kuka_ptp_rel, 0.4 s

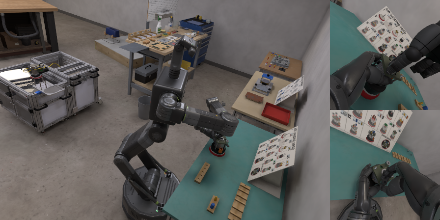R joints 85 -3 -102 103 -117 112 -32, 355 46 944, 0 0 -100, 73 -68 0, 14, tips 14 32 124, 24 60 125, 6 62 125, -10 40 60, -21 40 54. L joints -15 10 -19 110 69 -14 22, 388 16 895, 33 -94 -8, -94 -33 1, 51, tips 15 -17 128, 27 -87 127, 3 -81 131, -13 -118 118, -30 -109 99. Torso joints 347. Base. Camera 105 -1127 1840, -9 82 -56, 97 21 14

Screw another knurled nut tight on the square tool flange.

R: PTP_REL {A1 1.29, A2 -3.56, A3 -0.59, A4 -8.77, A5 11.17, A6 1.64, A7 15.05}
R: GRIP(0.0)
R: SET_thumb({thumb_x 0.2, thumb_y -2.4, thumb_z 1.8})
R: SET_index({index_x 0.1, index_y 1.6, index_z 0.9})
R: SET_middle({middle_x 0.3, middle_y 1.2, middle_z 0.2})
R: SET_ring({ring_x 0.1, ring_y 0.3, ring_z -1.4})
R: SET_little({little_x 0.0, little_y 0.5, little_z -1.4})
L: PTP_REL {A1 -0.07, A2 -0.22, A3 0.17, A4 0.14, A5 -0.37, A6 -0.26, A7 0.20}
L: GRIP(36.1)
